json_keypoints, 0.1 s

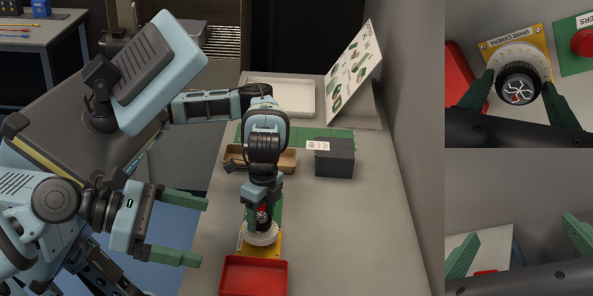R 490 -327 378, 92 29 -26, 28 -96 -6, 110. L 485 84 79, 0 0 -100, 33 94 -1, 64. Camera 731 -885 896, -29 80 -52, 94 33 -1
{"right": {"points": [379.6, -362.2, 409.1, 471.8, -265.2, 382.5, 508.7, -389.6, 374.3]}, "left": {"points": [485.0, 84.4, 198.8, 498.6, 123.7, 78.6, 470.6, 44.1, 79.0]}}

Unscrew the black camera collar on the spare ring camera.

{"right": {"points": [379.4, -362.2, 409.4, 471.6, -265.2, 382.8, 508.5, -389.6, 374.6]}, "left": {"points": [485.1, 84.1, 198.8, 516.1, 111.9, 78.6, 453.0, 55.9, 79.0]}}
